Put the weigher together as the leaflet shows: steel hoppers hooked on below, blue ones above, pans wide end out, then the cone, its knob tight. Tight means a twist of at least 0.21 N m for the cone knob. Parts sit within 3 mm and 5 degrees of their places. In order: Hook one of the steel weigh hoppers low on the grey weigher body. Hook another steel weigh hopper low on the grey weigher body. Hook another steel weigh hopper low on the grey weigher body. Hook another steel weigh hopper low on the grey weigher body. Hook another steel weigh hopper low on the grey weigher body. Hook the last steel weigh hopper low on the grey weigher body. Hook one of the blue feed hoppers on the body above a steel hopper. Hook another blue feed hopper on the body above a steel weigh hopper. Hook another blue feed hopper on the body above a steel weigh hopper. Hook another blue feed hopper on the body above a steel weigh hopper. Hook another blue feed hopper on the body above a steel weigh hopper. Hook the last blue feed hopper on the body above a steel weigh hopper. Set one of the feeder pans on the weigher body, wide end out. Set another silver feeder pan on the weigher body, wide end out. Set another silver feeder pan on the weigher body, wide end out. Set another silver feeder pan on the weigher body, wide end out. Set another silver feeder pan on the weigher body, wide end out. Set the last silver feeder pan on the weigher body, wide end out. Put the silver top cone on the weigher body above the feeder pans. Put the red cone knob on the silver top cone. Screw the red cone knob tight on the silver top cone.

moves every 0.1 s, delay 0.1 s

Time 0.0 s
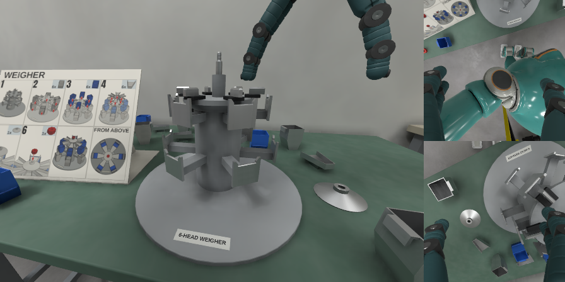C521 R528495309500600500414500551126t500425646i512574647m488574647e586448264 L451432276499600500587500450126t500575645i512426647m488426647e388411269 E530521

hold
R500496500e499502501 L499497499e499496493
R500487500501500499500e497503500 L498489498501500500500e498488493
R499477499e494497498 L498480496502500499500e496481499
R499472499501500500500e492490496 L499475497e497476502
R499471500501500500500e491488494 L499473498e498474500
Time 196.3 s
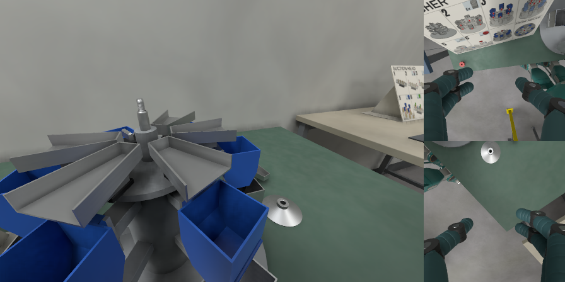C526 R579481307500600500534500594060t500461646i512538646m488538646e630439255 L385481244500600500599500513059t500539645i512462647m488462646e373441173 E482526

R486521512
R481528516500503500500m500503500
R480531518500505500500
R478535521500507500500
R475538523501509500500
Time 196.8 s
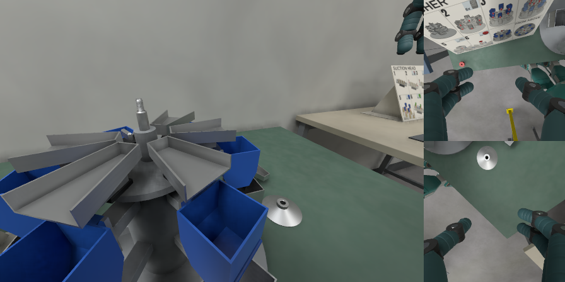C526 R571495315500600499539501592065t500458646i512541646m488541646e627446270 L385481244500600500599500513059t500539645i512462647m488462646e373441173 E482526

R472542524501511500500
R470545527501513500500
R469547528500514500500
R469546528501514500500e474529533
R470544527501514500500e474527528
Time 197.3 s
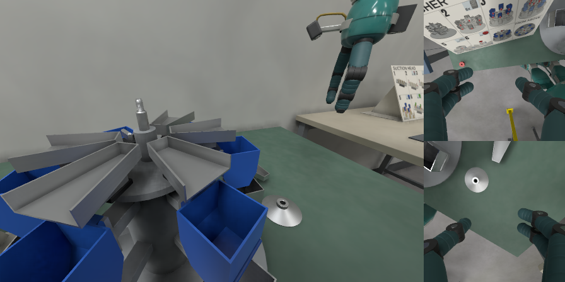C526 R555519329500600499559501581065t500458646i512541646m488541646e615462289 L385481244500600500599500513059t500539645i512462647m488462646e373441173 E482526

R471542526501513500500e472527525
R474540524501512500500
R476538523501511500500
R478535521501509500500
R480533519501508500500
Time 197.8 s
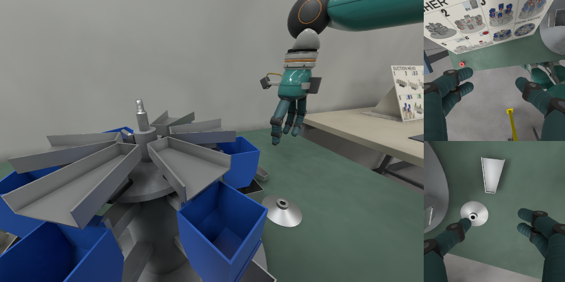C526 R540541343500600499576500565065t500458646i512541646m488541646e599477301 L385481244500600500599500513059t500539645i512462647m488462646e373441173 E482526

R483530517501507501500
R485529514501506500500
R489527510501504500500
R492524507
R496514504
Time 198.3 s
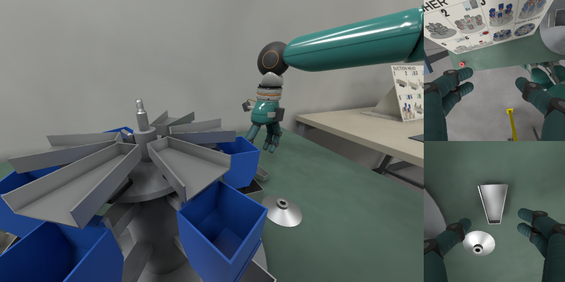C526 R532557351500600499582500557065t500458646i512541646m488541646e589487305 L385481244500600500599500513059t500539645i512462647m488462646e373441173 E482526

hold
hold
R501500500500501500500
hold
R500502500t500504500i500496500m500496500
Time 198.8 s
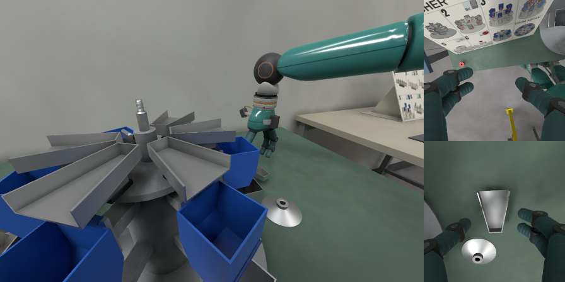C526 R532560351500600500583500556065t500458646i512541646m488541646e588487305 L385481244500600500599500513059t500539645i512462647m488462646e373441173 E482526

R500511500t500505500i500495500m500495500
R500522500t500505500i500495500m500495500
R500526500t500505500i500495500m500495500e495509500
R500523500t500505500i500495500m500495500
R500512501t500505500i500495500m500495500
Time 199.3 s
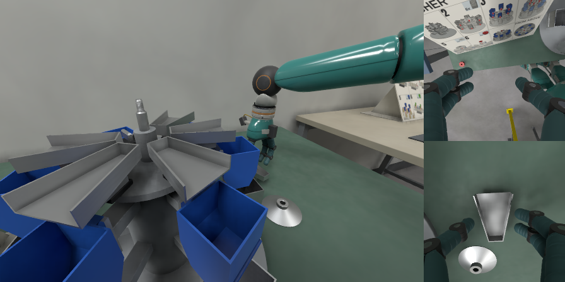C526 R532569352500600500583500556053t500464646i512535647m488535646e586491304 L385481244500600500599500513059t500539645i512462647m488462646e373441173 E482526

Rt500505500i500495500m500495500
R500500500t500505500i500495500m500495500
Rt500505500i500495500m500495500
Rt500502500i500499500m500495500
Rt500500499m500495500
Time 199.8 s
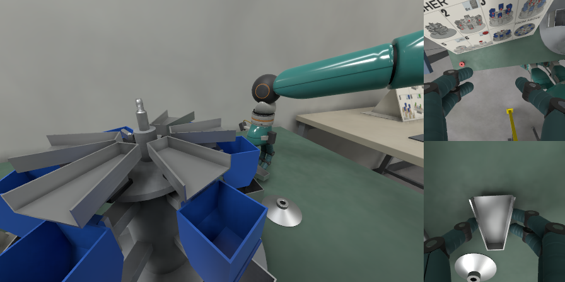C526 R532571352500600500583500556041t500470646i512530647m488528647e586492304 L385481244500600500599500513059t500539645i512462647m488462646e373441173 E482526

Rm500495500
Rt500501500m500499500
Rt500509499i500494499m500496499
Rt500516496i500489497m500492497
R500498500t500519494i500486496m500488496
R499486500m500487496
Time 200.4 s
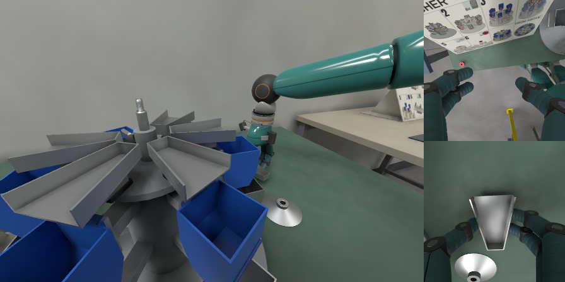C526 R532571351500600500583500556037t500472645i512529646m488525646e586492304 L385481244500600500599500513059t500539645i512462647m488462646e373441173 E482526

R498472500i500485496
R496463499500499500500
R494460497
R488455496500498500500
R482452494500497500500
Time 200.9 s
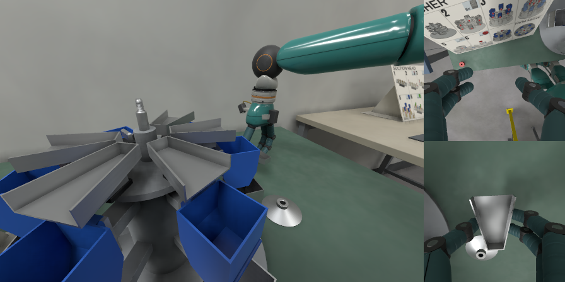C526 R529551350500600500582500558037t500472645i512529646m488525646e588483306 L385481244500600500599500513059t500539645i512462647m488462646e373441173 E482526

R474451490500497500500
R468452487500496499500e481477509
R462454485499496499500
R458456484499496500500
R455460483500495500500
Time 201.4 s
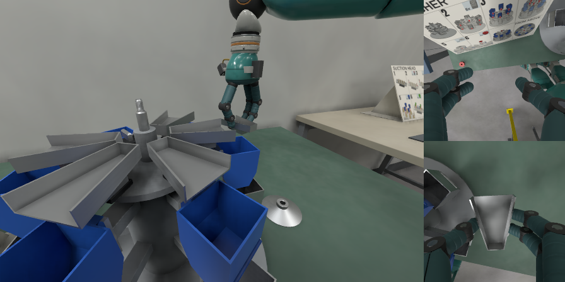C526 R510525343500600500577500564037t500472645i512529646m488525646e577472310 L385481244500600499599500513059t500539645i512462647m488462646e373441173 E482526

R454461482500495500500
R454464480499496500500
R454467479499496500500
R456473478500496499500e460483500
R457479476500496500500e461484497
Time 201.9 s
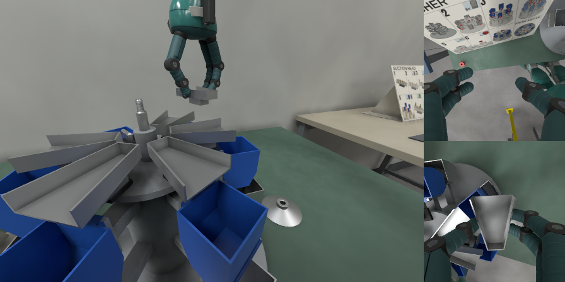C526 R485506332501600500571500570037t500472645i512529646m488525646e555463312 L385481244500600500599500513059t500539645i512462647m488462646e373441173 E482526

R462488475500497500500
R465493473
R471501471500498500500
R476504471
R481509474500498501500
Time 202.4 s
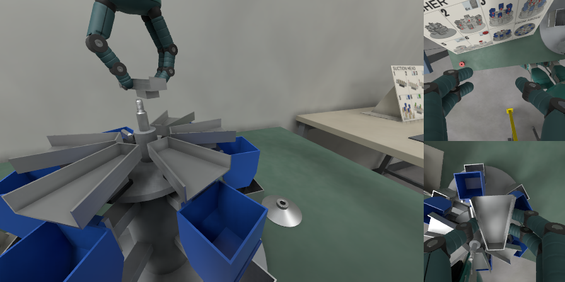C526 R467504317501600500568499573037t500472645i512529646m488525646e539461310 L385481244500600499599500513059t500539645i512462647m488462646e373441173 E482526

R485513477
R491517484
R495518492
R497512496
hold
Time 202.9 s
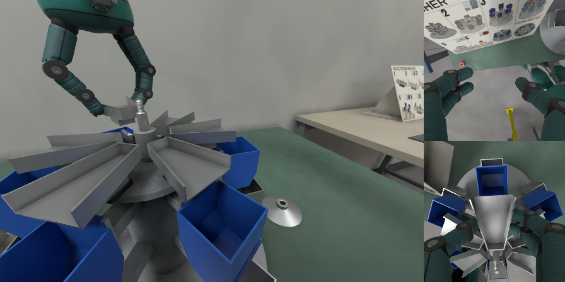C526 R462512310501600500568500574037t500472645i512529646m488525646e535466309 L385481244500600500599500513059t500539645i512462647m488462646e373441173 E482526

hold
hold
R502502501500500499500
R502505501
R501506501
R500505500
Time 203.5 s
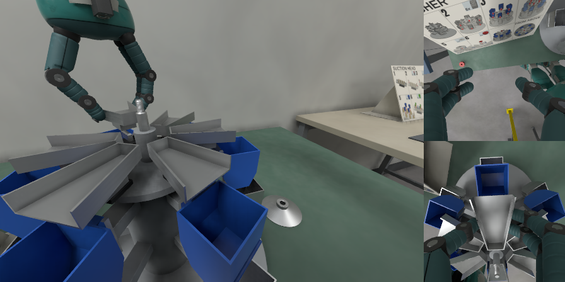C526 R463514310501600500568499574037t500472645i512529646m488525646e535467309 L385481244500600500599500513059t500539645i512462647m488462646e373441173 E482526

R500506500
R500507499
R500508499
R500508500
R500505500
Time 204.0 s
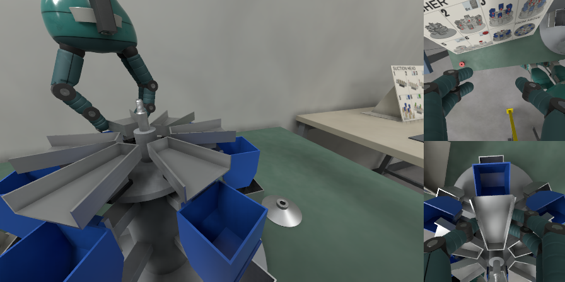C526 R463518310501600500568499574037t500472645i512529646m488525646e536470309 L385481244500600500599500513059t500539645i512462647m488462646e373441173 E482526

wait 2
Rt500509498i500492498m500493498
Rt500499500i500499500m500499500
Rt500498500i500501500m500501500
Rt500497500i500503500m500503500
R500500500t500497500i500504500m500504500
Rt500492500i500508500m500510500
Rt500492500m500510500
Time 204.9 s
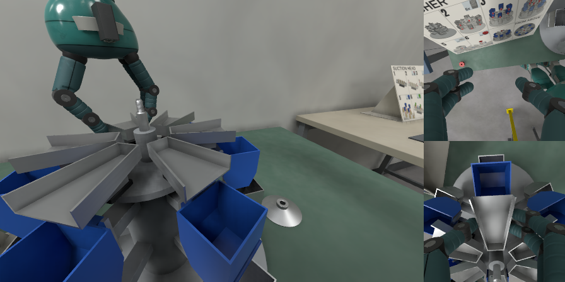C526 R463519310501600500567499574045t500468645i512533646m488529646e536470309 L385481244500600500599500513059t500539645i512462647m488462646e373441173 E482526

Ri500504500
hold
R500498500t500504500i500497500m500496500
R500487501t500510500i500489500m500493500
R502475501t500502500i500498500m500499500e500483501
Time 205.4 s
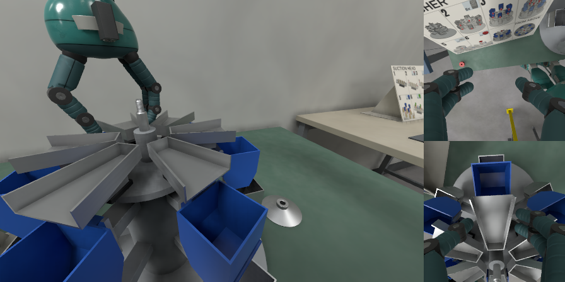C526 R463518310501600500567499574055t500464645i512536646m488535646e536468309 L385481244500600500599500513059t500539645i512462647m488462646e373441173 E482526

R512471504t500507499i500494499m500494499
R525474509t500504500i500495500m500495500e523480505
R539482514500499500500i500495500e538480506
R548492516500498500500i500499500m500499500e547489506
R555501517500497499500t500509498i500494499m500494499e553500505
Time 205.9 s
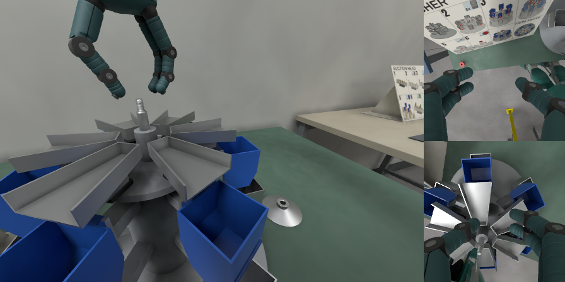C526 R476505314501600501567499574039t500471645i512528646m488528646e551459312 L385481244500600500599500513059t500539645i512462647m488462646e373442173 E482526

R559505517500496499500t500502500i500498500m500498500e556504501
R561508516500495499500t500499501i500500501m500500501e559505496
R562512515500494500500i500502501e559505491
R559523511500494500500
R554531507500494499500
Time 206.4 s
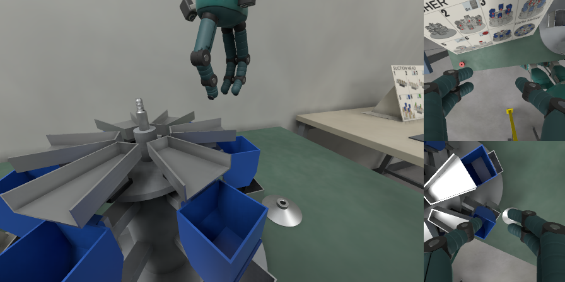C526 R508509323501600501560498580037t500473646i512527647m488527647e583462308 L385481244500600500599500513059t500539645i512462647m488462646e373441173 E482526

R546540501500494499500
R538545497501494499500
R531547494501495500500
R524545493500495500500
R520544492500496500500
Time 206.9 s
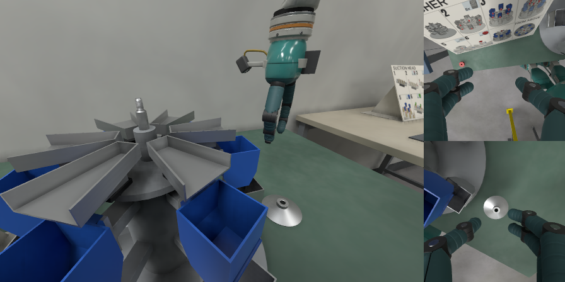C526 R530533322502600502551497586037t500473646i512527647m488527647e602471300 L385481244500600500599500513059t500539645i512462647m488462646e373441173 E482526

R517540493501497500500
R515537494501497500500
R512535495
R508531497500499500500
R505528498
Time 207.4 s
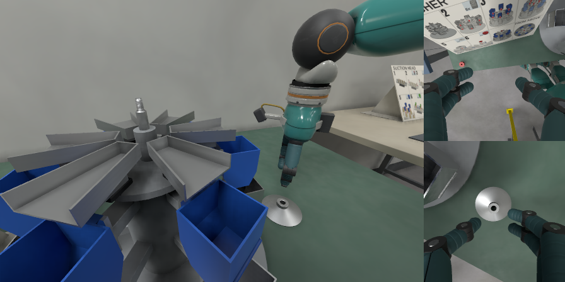C526 R539554319502600503546496589037t500473646i512527647m488527647e607479296 L385481244500600500599500513059t500539645i512462647m488462646e373441173 E482526

R503517499
R501506500
R500500500
hold
hold
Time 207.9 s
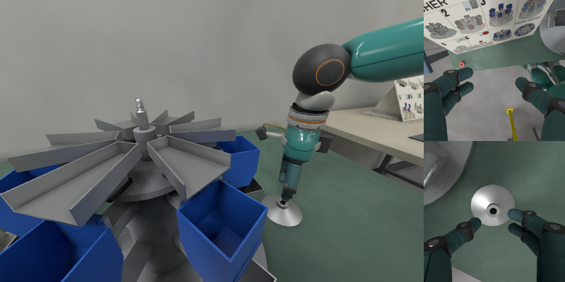C526 R540560319502600503546496589037t500473646i512527647m488527647e607481295 L385481244500600500599500513059t500539645i512462647m488462646e373441173 E482526

hold
R500512500
R499524500
R500526500
R500521501
R500514500
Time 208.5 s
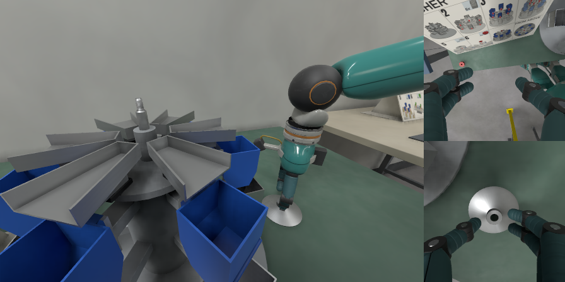C526 R540569319502600503546496589037t500473646i512527647m488527647e606487295 L385481244500600500599500513059t500539645i512462647m488462646e373441173 E482526

R499507500
R500502500
hold
hold
Rt500505500i500495500m500495500
Rt500511500i500489500m500488500
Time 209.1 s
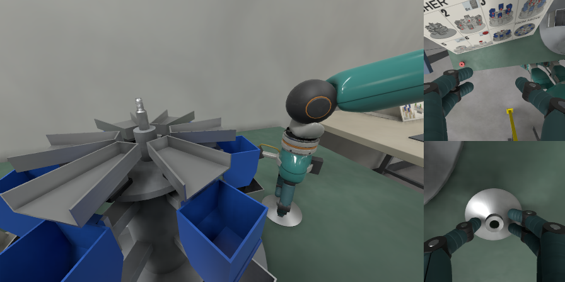C526 R540571319502600503546496589037t500473646i512527647m488527647e605488295 L385481244500600500599500513059t500539645i512462647m488462646e373441173 E482526

Rt500509497i500493498m500493498
Rt500522491i500484494m500484494
Rt500532483i500476489m500475489
Rt500531483i500476490m500475490
Ri500479492
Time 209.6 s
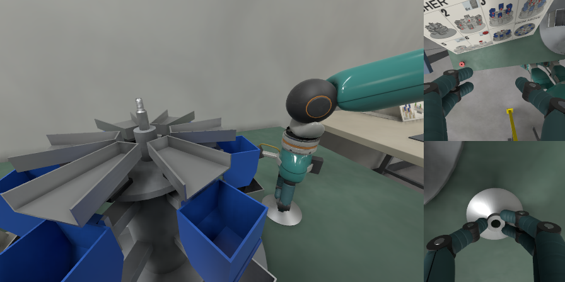C526 R540571319502600504546496589015t500484644i512515644m488517645e605488295 L385481244500600500599500513059t500539645i512462647m488462646e373441174 E482526

hold
hold
R500488500m500477490
R500474500
R499463500500498501500t500528485
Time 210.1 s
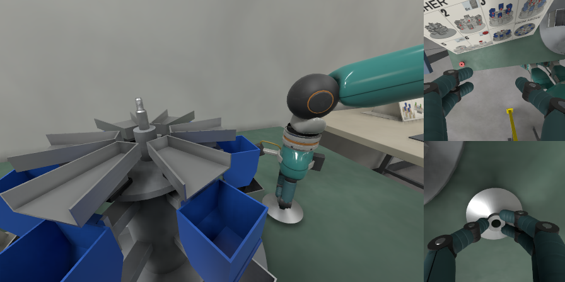C526 R540566319502600504546496589014t500484644i512515645m488516645e606485295 L385481244500600500599500513059t500539645i512462647m488462646e373441173 E482526

R499459499499497501500
R496454499499496500500t500527486i500480492m500478491
R494449499500495500500e500473503
R491446498500494500500t500525487i500481492m500479491e498472503
R488443496499494500500e494475505
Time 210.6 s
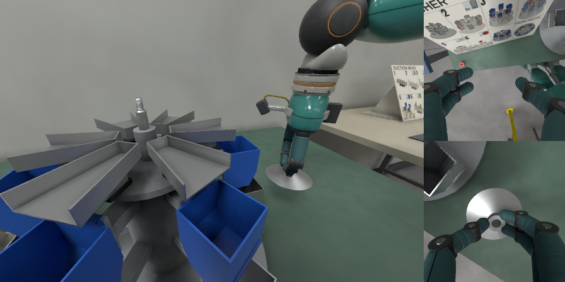C526 R537540318501600504538496592014t500485644i512515645m488517646e608472296 L385481244500600500599500513059t500539645i512462647m488462646e373441173 E482526

R481442493500493500500t500523488i500482492m500480491e487477509
R475447490499492499500
R468448489500492500500t500523489m500480492
R462453488500492500500t500522489
R458460486499492500500
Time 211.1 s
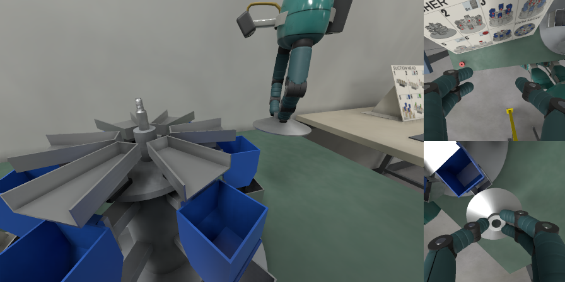C526 R522511312500600504524496597014t500484644i512515645m488517646e595461303 L385481244500600500599500513059t500539645i512462647m488462646e373441173 E482526

R455467484499492500500i500483493m500481492
R455473484500493500500
R455478485500494500500e454480509
R457483485500495500500e457476505
R460485486500495500500e459482502
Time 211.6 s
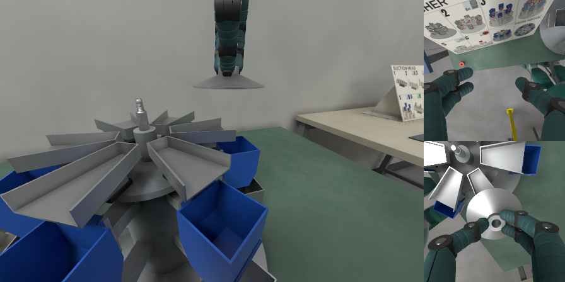C526 R498496304500600503512497599014t500484644i512515645m488517646e570452310 L385481244500600500599500513059t500539645i512462647m488462646e373441173 E482526

R463490487500495500500e461491502
R466492488501496501500e465493500
R469499489500497501500e468498499
R472501490500498501500
R480509492500499500500
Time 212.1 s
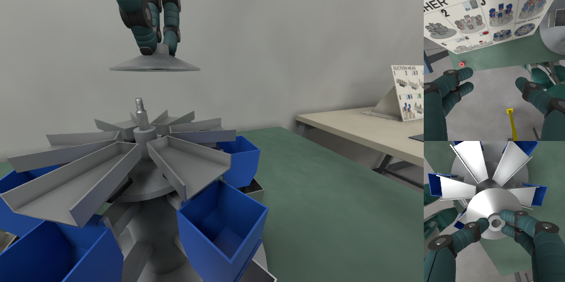C526 R479494297500600503505497600014t500484644i512515645m488517646e551449310 L385481244500600500599500513059t500539645i512462647m488462646e373441173 E482526

R488515495500499500500
R495511499
R499503500
hold
hold
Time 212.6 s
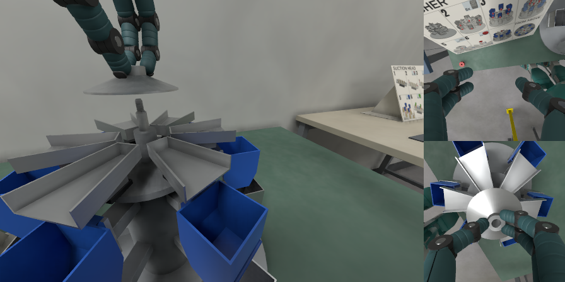C526 R476498296500600503504497600014t500484644i512515645m488517646e548452310 L385481244500600500599500513059t500539645i512462647m488462646e373441173 E482526

R500502499502499501500t500521490
R501505499503499502500
R501506500
R500507500501500500500
R500509499
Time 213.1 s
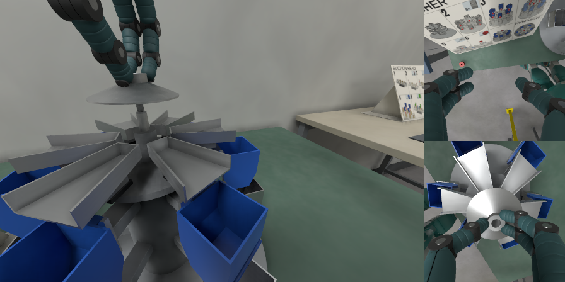C526 R476501296498600506503494600015t500484644i512515645m488517646e549453310 L385481244500600500599500513059t500539645i512462647m488462646e373441173 E482526

R500510500
R500510500
R500511500
R500511500
R500511500
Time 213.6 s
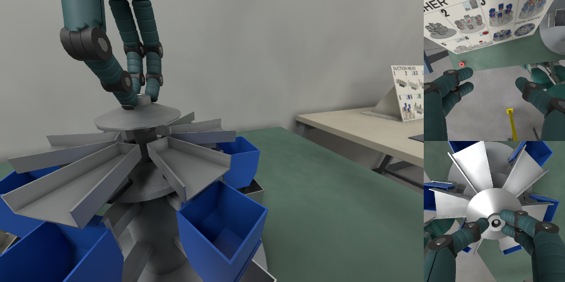C526 R476507296499600507503494600015t500484644i512515645m488517646e549456311 L385481244500600500599500513059t500539645i512462647m488462646e373441173 E482526

R500509499
R500507499
R500504500
hold
hold
Rt500511496i500492497m500490497
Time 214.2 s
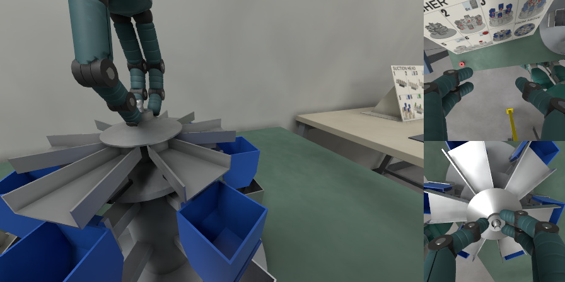C526 R476510296499600507503493600015t500484644i512515645m488517646e549458311 L385481244500600500599500513059t500539645i512462647m488462646e373441173 E482526

R500500500t500499500i500499500m500499500
Rt500499500i500501500m500502500
Rt500498500i500503500m500503500
Rt500497500i500504500m500504500
Rt500493500i500508500m500507500
Rt500492500i500508500
R500499500t500494501i500506501 L499501499t500497500i500503500m500503500
R500488500m500503501 L494510495500497500500t500495500i500505500m500505500
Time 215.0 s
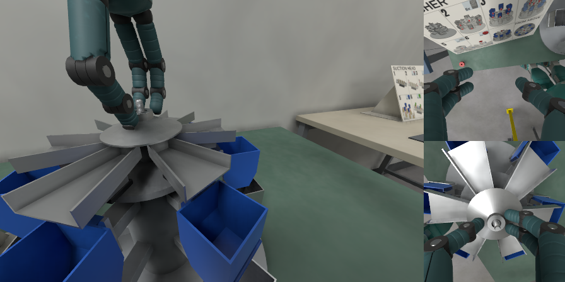C526 R476510296499600506503494600033t500475645i512524646m488525646e549458311 L385481244500600500599500513059t500539645i512462647m488462646e373441173 E482526

R500476500t500498501i500502501 L488520491500492500500
R506469501 L484527487500484500500i500502500m500502500
R515469502 L482532484500477500500t500492499i500506499m500506499
R527474504500502500500 L480535482500471501500t500498500i500502500m500502500
R539480505499503500500 L479537481500465501500t500492499i500507499m500506499
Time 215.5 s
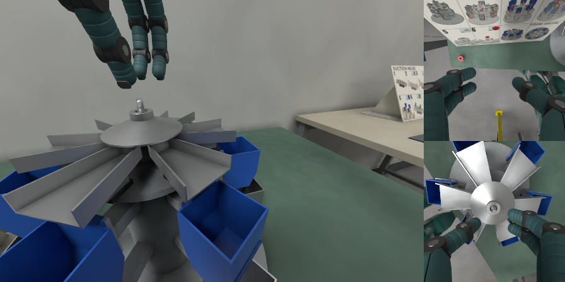C526 R481496297498600507503493600037t500472646i512527647m488527647e555450311 L377494238501600499591500541045t500531645i512469646m488469646e377442163 E482526

R548485507499504500500 L479537480501462500500t500503501i500499501m500499501e509501482
R554489508499505499500 L480535481501461500500e508501485
R557491508498506499500e558495488 L481535481500460501500e507499489
R558493507498506499500 L481534480500460501500t500502500i500498500e506498492
R558493507499506499500 L482532481501461501500e505498494
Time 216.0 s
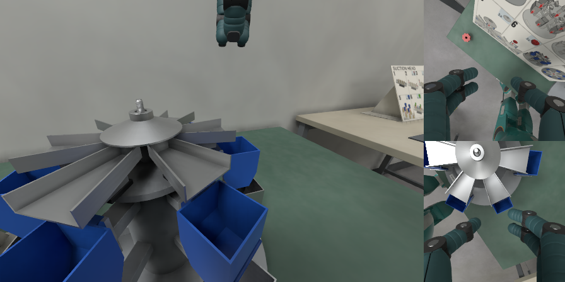C526 R509489300499600505513495599037t500472646i512527647m488527647e585448305 L366515228501600500540500592047t500533646i512469647m488469647e381442156 E482526

R559493506498507499500 L482533481500461501500e503498497
R559493505498507500500 L482533481500461501500
R559493504498506500500 L482534481500460500500
R556493503498506499500 L481535481500460500500
R554494504498506499500 L480537482500461501500
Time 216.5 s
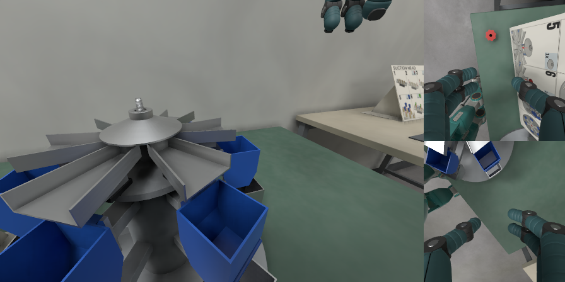C526 R542485303499600502525498597037t500472646i512527647m488527647e615446285 L356533218501600500466500594048t500533646i512468647m488469647e380441157 E482526

R550495504499505499500 L481536484500465501500
R547495504499504499500 L483534486500469501500
R544495504499504499500 L485533492500473501500
R541496504499503500500 L487532498500477501500
R537497504500502500500 L490529501500484500500
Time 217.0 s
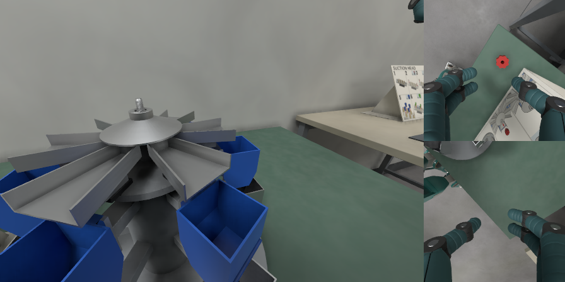C526 R568482305499600500533500594037t500472646i512527647m488527647e629441262 L346552212500600500418500558048t500533646i512468647m488469647e374444166 E482526

R534497503 L494526501500490500500
R521497502 L497516501500495501500
R508499501
L500500500
hold
